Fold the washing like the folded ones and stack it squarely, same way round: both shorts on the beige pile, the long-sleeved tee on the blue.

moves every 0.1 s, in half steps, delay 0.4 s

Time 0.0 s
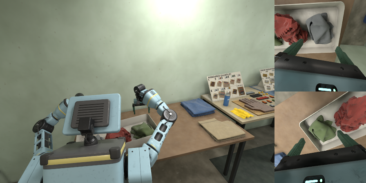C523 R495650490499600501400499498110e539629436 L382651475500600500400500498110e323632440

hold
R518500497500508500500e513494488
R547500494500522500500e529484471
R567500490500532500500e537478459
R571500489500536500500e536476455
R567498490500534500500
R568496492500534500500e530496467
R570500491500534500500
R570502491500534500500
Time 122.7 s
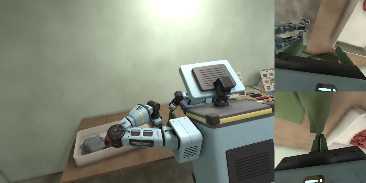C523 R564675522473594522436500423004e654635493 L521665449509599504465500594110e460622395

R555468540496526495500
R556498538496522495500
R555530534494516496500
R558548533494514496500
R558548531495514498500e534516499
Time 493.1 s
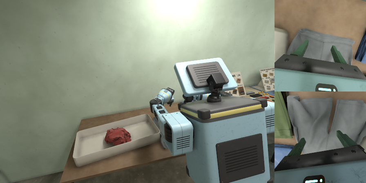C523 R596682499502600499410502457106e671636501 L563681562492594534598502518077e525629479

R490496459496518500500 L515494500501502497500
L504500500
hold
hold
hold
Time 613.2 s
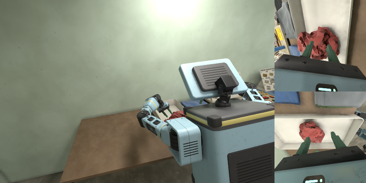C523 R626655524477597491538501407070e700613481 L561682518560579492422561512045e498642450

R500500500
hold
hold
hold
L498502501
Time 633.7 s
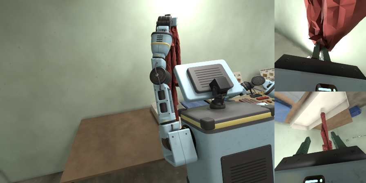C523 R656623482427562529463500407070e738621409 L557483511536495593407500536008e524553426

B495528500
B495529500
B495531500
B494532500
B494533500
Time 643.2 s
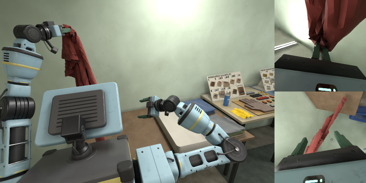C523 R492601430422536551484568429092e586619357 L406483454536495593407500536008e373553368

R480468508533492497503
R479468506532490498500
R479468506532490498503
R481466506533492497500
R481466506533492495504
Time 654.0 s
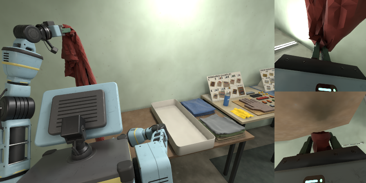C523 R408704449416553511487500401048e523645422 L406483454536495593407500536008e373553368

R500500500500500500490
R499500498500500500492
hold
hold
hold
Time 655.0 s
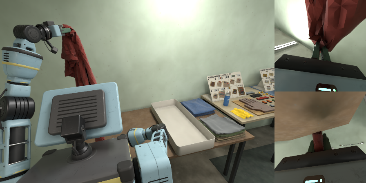C523 R408704449416553511487500401012e523645422 L406483454536495593407500536008e373553368

hold
hold
hold
hold
hold
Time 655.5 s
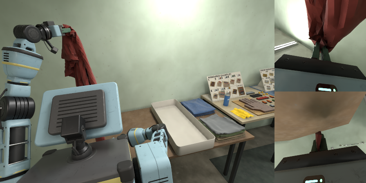C523 R408704449416553511487500401003e523645422 L406483454536495593407500536008e373553368

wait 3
R527494508 L475504493498502501500
R552488518500502500500 L452508487496504501500
R567488521500504500500 L438510486497504503500
R567492521 L441510487497504503500
R567492523500502500500 L443510486494504502500
R565492523500502500500 L443508486494504502500
R565490523500504500500e547500477 L440510485495504504500
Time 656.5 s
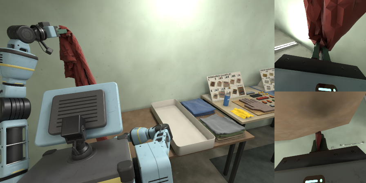C523 R417702452416553512485500401003e531645419 L398485452538498592408499538008e366555368

R565488523 L439512483497504503500
R565480521500502500500 L438518486496504501500
R565476517500502500500 L442522489494504502500
R564472513500504500500 L447522491494504502500
R564472513e540482475 L449522490495504504500
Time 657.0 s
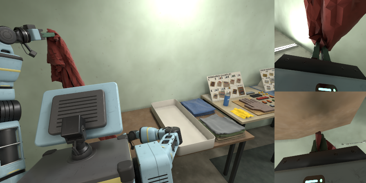C523 R435699458417554514483500402003e544647413 L382488448541503591409499541008e356556367

R564472513500502500500 L445524492
R562472514500502500500 L444524490496504501500
R563474511500502500500 L443528493494504502500
R565472512500504500500 L447524491495504504500
R563466511 L451528490495504504500
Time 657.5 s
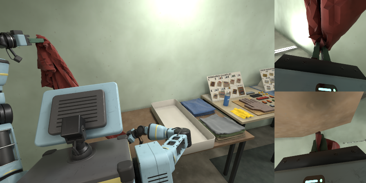C523 R453692462417554517480500402003e556643405 L367494446544508589410498544008e346560366

R556460512501502502500e530476477 L455532490494504502500
R555458513501502502500 L452536493496504501500
R554458511500504500500 L453538495497504503500
R554456511 L452538493495504504500
R556456510500502500500 L453538491494504502500e470518489
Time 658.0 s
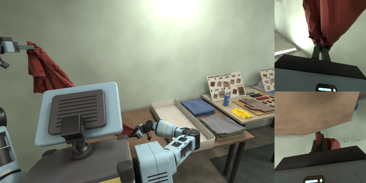C523 R469684465418554519478500403003e565639398 L353502443547514587412498548008e339564365

R556458512500502500500 L453538491496504501500
R554456511500504500500 L451540492497504503500
R552442511 L452550493495504504500
R556430512500504500500 L455562495493504503500
R556426512 L454568493493504503500
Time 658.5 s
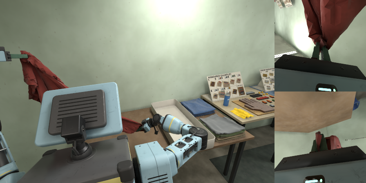C523 R484672468418554521475500403003e571634392 L340513442550519585414498551008e330570364

R556426510500504500500e511472485 L453568491493506505500
R556430512498504501500 L453568491493506505500
R555430514501504502500 L456566492494506502500
R546428514 L463574493493504503500
R538416513500504500500 L470574495493504505500
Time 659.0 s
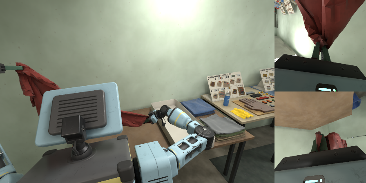C523 R499655471419554524472500404003e575628387 L328529440552526581416498555008e320581363

R532416511 L473576496495506504500
R532418511500504500500 L473578498494506502500
R534418510501504502500e494474511 L474578500493506503500e475544482
R534416510501504502500 L478576498493506505500
R529414508500504500500 L484578498493504505500
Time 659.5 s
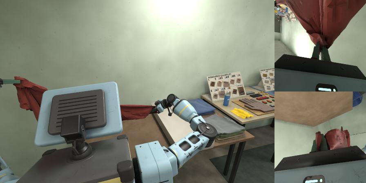C523 R511634474420554526469500405003e575623388 L318549439555533577419498559008e311595360

R519412505500504500500 L491578499493504505500
R515410505500504500500 L493584503493506503500
R513410506500504500500 L493584503494506502500
R513410506500504500500 L492582501495504504500
R513418506501504502500e474454521 L494576500493504505500
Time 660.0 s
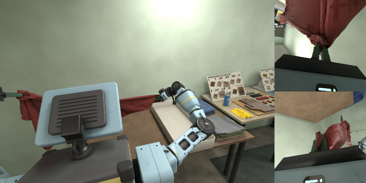C523 R518611476421554529465500406003e572616392 L314570439557540572422499562008e305607355

R510448503 L496548500
hold
hold
R503500501
hold
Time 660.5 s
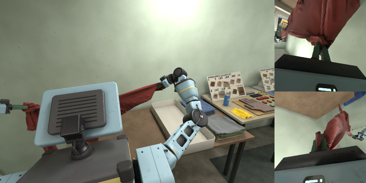C523 R521590478422554532463500407003e565606398 L312589439559545567425500566008e302617350

hold
hold
hold
hold
hold
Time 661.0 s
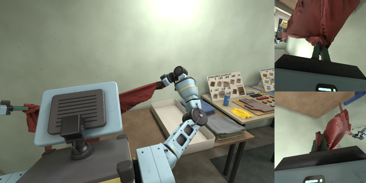C523 R521590478422554532462500407003e565606398 L312590439559545567425500566008e302617350

hold
hold
hold
hold
hold
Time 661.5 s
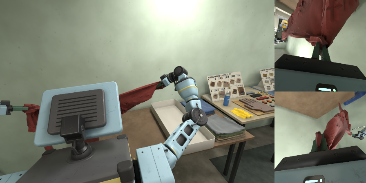C523 R521590478422554532462500407003e565606398 L312590439559545567425500566008e302617350

hold
hold
hold
hold
hold
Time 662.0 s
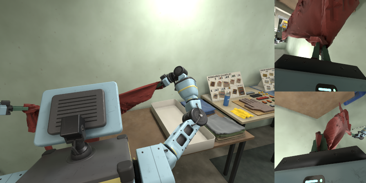C523 R521590478422554532462500407003e565606398 L312590439559545567425500566008e302617350

hold
hold
hold
hold
hold
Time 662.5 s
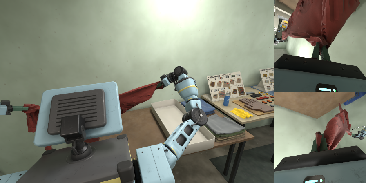C523 R521590478422554532462500407003e565606398 L312590439559545567425500566008e302617350

hold
hold
hold
hold
hold
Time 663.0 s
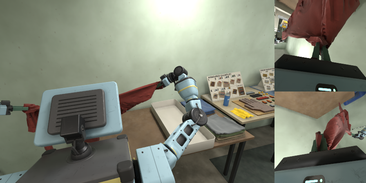C523 R521590478422554532462500407003e565606398 L312590439559545567425500566008e302617350

hold
hold
hold
hold
hold
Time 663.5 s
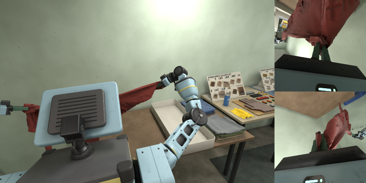C523 R521590478422554532462500407003e565606398 L312590439559545567425500566008e302617350

hold
hold
hold
hold
hold
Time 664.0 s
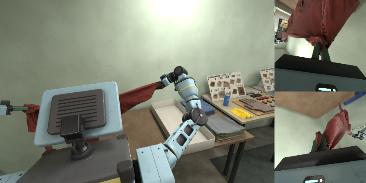C523 R521590478422554532462500407003e565606398 L312590439559545567425500566008e302617350

hold
hold
hold
hold
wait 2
R506488472497506499500 L506484472496494501500
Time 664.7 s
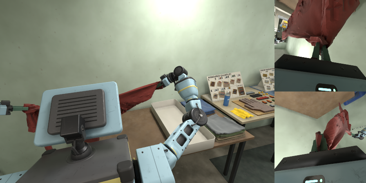C523 R521590478422554532462500407003e565606398 L312590439559545567425500566008e302617350

R512476444497512497500 L514472443493490505500
R516466427499516496500 L517462424493488505500
R516468427497514497500 L515462425493488505500
R515468429496514495500 L513466430491488506500
R513468430496514495500 L513468430491488506500
R513466426496514495500 L514466428491488506500
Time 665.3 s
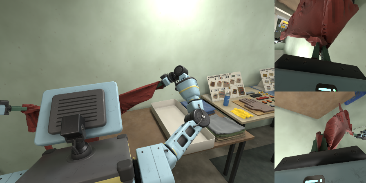C523 R522587471425555536457500410003e570607392 L314586432555549568422500563008e300616343

R512466424496514495500 L512462424493488505500
R514468428496516495500 L511462426493488503500
R513468430496514495500e506496487 L510462429491488504500e500474485
R512468433496514495500e506488478 L511462431491488506500
R512466433496514495500 L514462428491488506500
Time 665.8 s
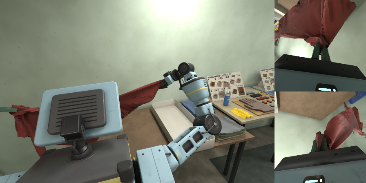C523 R526578452433560544445499417003e576606382 L319578412545556570416500554008e298613334

R511464426497514497500 L514462428491488506500e507468495
R509468432497514497500 L510464434493488505500e506464487
R507482458 L505478459494492502500
R502492484499502498500 L502490484498496501500
hold
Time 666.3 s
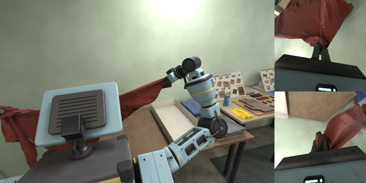C523 R529569433442564551434500425003e578603378 L322568393535563569410500544008e298606331

hold
hold
hold
B504496500
B510490500
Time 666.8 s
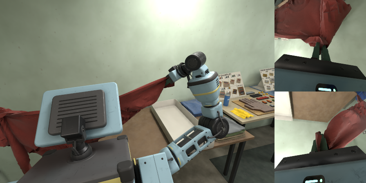C523 R530565426446566553430500429003e577601377 L323565386530566569408500540008e299603330

B516484500
B522478500
B527473499
B531469499
B534467499
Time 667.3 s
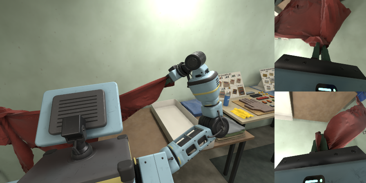C523 R531565428446565553430501429003e580601381 L324565388530566569408500540008e302603335

B536465500
B536465500
B535466500
B532468499
B528471499
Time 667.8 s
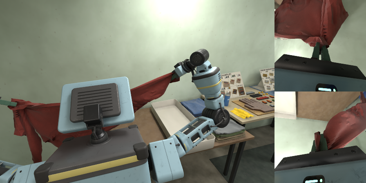C523 R544565447446566553430500429003e594601401 L338565408530566569408500540008e315603355

R499498496 B524476499
B519481500
B513487500
B507493500
hold
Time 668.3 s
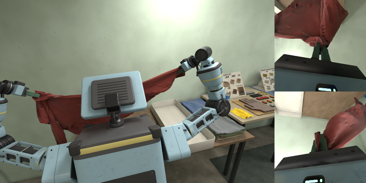C523 R559566468446566553430500429003e607601419 L352565429530566569408500540008e328603374

hold
hold
hold
hold
hold
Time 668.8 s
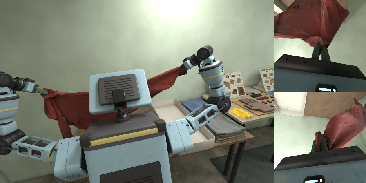C523 R562566473446566553430500429003e610601424 L356565434530566569408500540008e331603378

hold
hold
R500500500
hold
hold
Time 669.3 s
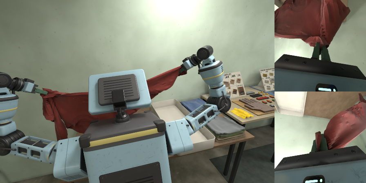C523 R562566473446566553430500429003e610601424 L355565434530566569408500540008e331603378

hold
hold
hold
hold
hold
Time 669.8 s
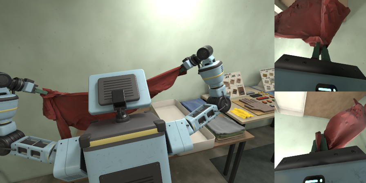C523 R562566473446566553430500429003e610601424 L355565434530566569408500540008e331603378

hold
hold
hold
hold
hold
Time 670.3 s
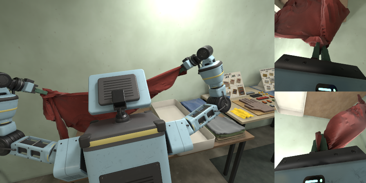C523 R562566473446566553430500429003e610601424 L355565434530566569408500540008e331603378

hold
hold
hold
R502524495497500497500 L503524497496500501500
R505550491493500494500 L506550493493500503500
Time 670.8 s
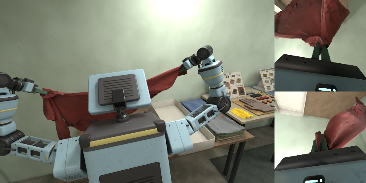C523 R562566473446566553430500429003e610601424 L355565434530566569408500540008e331603378

R505562491493500492500 L505562491491500504500
R504562490491500493500 L505562491490500506500
R504564490491500493500 L503564492490500506500
R505564491491500493500 L504564494489500504500
R506562493491500493500 L504564494491500504500
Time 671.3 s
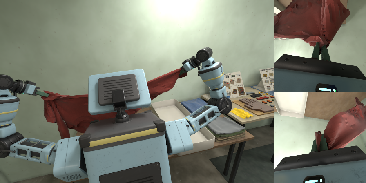C523 R563572472449569551430500429003e612606421 L356572433530569566409500540008e330608373

R506562493491500493500 L503562492491500504500
R507564491491500493500 L501560493489500504500
R505564491493500492500 L501560493489500504500
R503562492493500492500 L501560493489500504500
R502562495491500493500 L500560496491500506500
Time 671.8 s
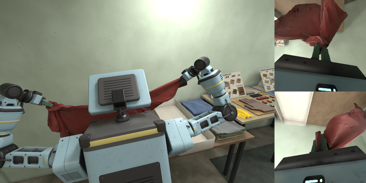C523 R564589470454576546429500429003e616613413 L358589432526576560409500541008e329614362

R499556513494502496500 L495556515495498504500
R494550535 L492548533
R493546546501502502500 L490544545502498499500
R491548547 L489544548502496499500
R492546544503504501500 L490546545
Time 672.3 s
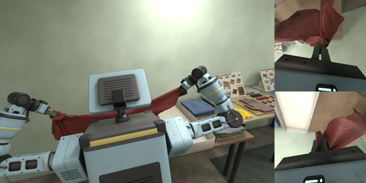C523 R564606469459582540429499429003e618618406 L358605431523582552409500541008e330617352

R492544544 L491548542502496499500
R493546546501504502500 L490548545
R491548547501504502500 L488546546503496501500
R491546547 L489546548
R491544547503502501500 L493544546502496499500
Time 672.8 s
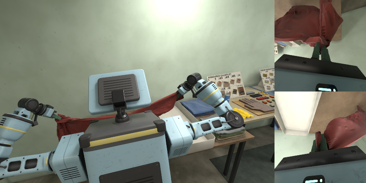C523 R562619480460582542428500431003e618619405 L356618443522582553408500538008e330617353

R491544547503504501500 L492542544
R490542545 L489542543502496499500
R493542546501504502500 L490544545
R493544548 L492546544503498501500
R493546546503504501500 L492546544504496500500
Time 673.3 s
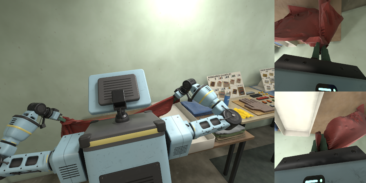C523 R560632492460581543426500433003e617619409 L354630455521581554407500536008e329618357

R493544546 L492546544
R492544544503502503500 L493546546
R491546542501502504500 L493546546502496499500
R494548543501504502500e490498528 L491546547e499506535
R495546545 L491544547503496501500
